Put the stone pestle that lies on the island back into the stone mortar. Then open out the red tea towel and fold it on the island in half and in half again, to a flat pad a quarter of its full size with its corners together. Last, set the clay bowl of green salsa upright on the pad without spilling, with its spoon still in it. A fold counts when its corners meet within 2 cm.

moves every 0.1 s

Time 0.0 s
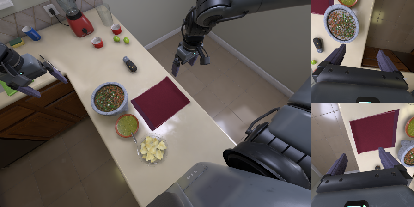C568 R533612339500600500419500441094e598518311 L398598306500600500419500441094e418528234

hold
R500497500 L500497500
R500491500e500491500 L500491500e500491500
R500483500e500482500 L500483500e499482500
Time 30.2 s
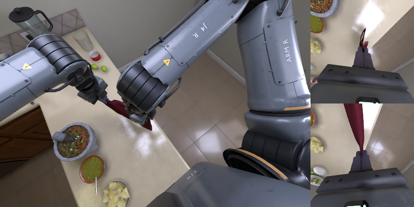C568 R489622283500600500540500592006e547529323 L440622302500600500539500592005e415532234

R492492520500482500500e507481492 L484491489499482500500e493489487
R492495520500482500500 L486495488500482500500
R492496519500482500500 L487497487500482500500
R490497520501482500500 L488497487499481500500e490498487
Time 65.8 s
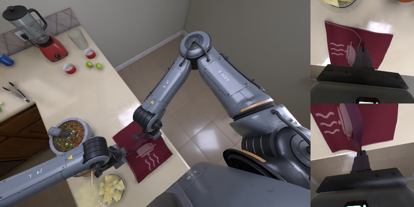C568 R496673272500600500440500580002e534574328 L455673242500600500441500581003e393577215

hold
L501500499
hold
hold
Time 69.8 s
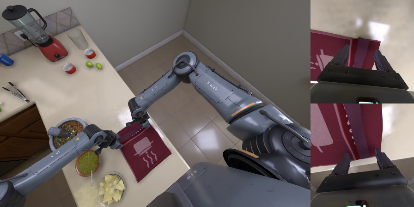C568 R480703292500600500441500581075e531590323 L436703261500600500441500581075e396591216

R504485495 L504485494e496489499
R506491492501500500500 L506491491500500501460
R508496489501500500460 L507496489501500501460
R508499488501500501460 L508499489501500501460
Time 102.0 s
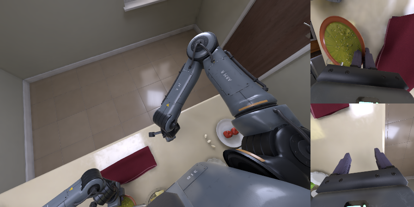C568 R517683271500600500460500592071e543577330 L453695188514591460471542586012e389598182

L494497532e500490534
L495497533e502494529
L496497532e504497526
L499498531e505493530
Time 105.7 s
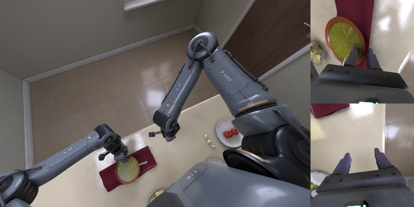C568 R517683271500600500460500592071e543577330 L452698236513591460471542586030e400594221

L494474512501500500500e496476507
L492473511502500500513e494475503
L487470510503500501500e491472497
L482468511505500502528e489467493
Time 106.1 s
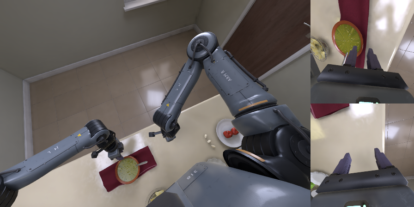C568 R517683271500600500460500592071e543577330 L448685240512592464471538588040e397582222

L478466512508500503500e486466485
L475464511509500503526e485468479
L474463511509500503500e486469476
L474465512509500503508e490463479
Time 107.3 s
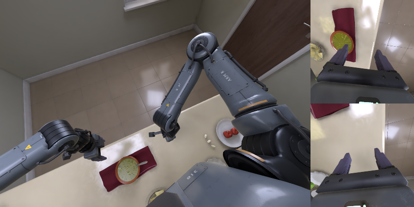C568 R517683271500600500460500592071e543577330 L431661248506598483469518593080e389558208

hold
hold
hold
hold
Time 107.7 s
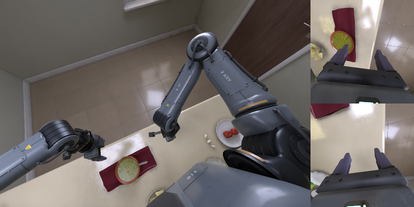C568 R517683271500600500460500592071e543577330 L431661248505598483469518593080e389558208

hold
hold
hold
hold
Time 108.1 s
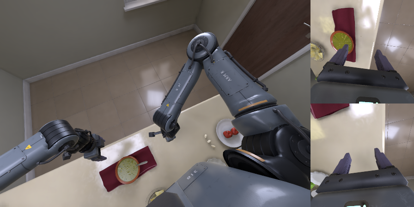C568 R516683271500600500460500592071e543577330 L431662248505598483469518593080e389558208

done
